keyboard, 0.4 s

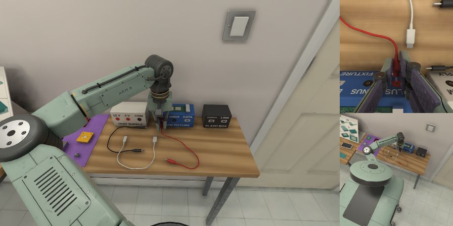R -34 458 450, 0 100 0, -100 0 3, 10. Base. Head 0 41. Camera 515, 0 66 75, 100 0 0

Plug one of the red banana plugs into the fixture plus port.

> w4 x10
